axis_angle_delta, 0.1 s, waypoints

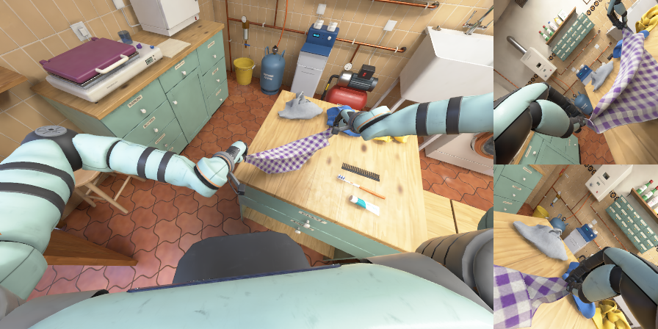R 507 -393 973, 22 -5 -97, 94 -26 23, 0, tips 12 41 102, 18 46 105, 3 46 105. L 414 -32 971, 37 -22 -90, -78 46 -43, 0, tips 14 -42 102, 16 -46 105, 4 -37 101. Base. Head -6 54. Camera 96 -9 1425, 53 -6 -85, -10 -100 1

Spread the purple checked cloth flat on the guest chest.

right position: 0.7 0.2 1.2; rotation: 0.13 0.87 -0.47 2.7; thumb: 0.4 1.6 -0.9; index: -0.1 -1.3 -0.6; middle: 0.1 -0.7 -0.4
left position: 1.7 0.1 1.3; rotation: 0.37 -0.17 -0.91 0.4; thumb: 0.2 -1.5 -0.8; index: 0.0 1.7 -0.8; middle: 0.0 0.1 -0.2
base: 0.0 0.0 0.0
head: 0.1 -0.3
